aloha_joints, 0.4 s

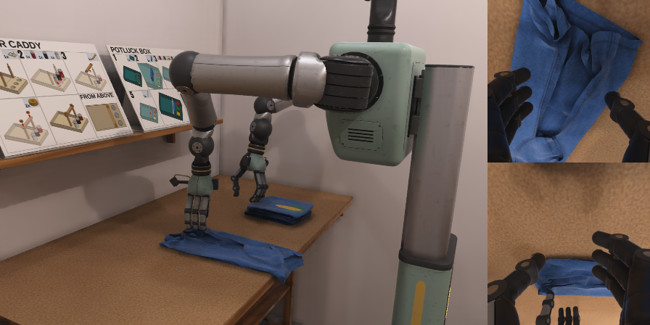R joints 88 47 -108 111 -58 -6 -28, 489 -169 913, 9 23 -97, -100 3 -8, 54, tips 0 -37 145, 23 35 147, 0 35 147, -23 36 147. L joints 94 10 -122 86 -58 6 -87, 535 40 881, 0 -3 -100, 30 -95 3, 86, tips 0 53 145, 23 -51 147, 0 -51 147, -23 -52 147. Torso joints 808. Base. Camera -178 1139 1363, 45 -86 -22, -88 -47 4
[1.641, 0.178, -2.122, 1.493, -1.008, 0.108, -1.511, 0.68, 0.000, 0.053, 0.145, 0.023, -0.051, 0.147, 0.000, -0.051, 0.147, -0.023, -0.052, 0.147, 1.543, 0.828, -1.892, 1.945, -1.009, -0.113, -0.488, 0.43, 0.000, -0.037, 0.145, 0.023, 0.035, 0.147, 0.000, 0.035, 0.147, -0.023, 0.036, 0.147, 0.808, 0.000, 0.000, 0.000]

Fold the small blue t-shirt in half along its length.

[1.607, 0.098, -2.187, 1.378, -0.961, 0.145, -1.721, 0.83, 0.000, 0.063, 0.145, 0.023, -0.061, 0.147, 0.000, -0.061, 0.147, -0.023, -0.062, 0.147, 1.542, 0.843, -1.891, 1.933, -1.000, -0.101, -0.514, 0.43, 0.000, -0.037, 0.145, 0.023, 0.036, 0.147, 0.000, 0.036, 0.147, -0.023, 0.036, 0.147, 0.808, 0.000, 0.000, 0.000]
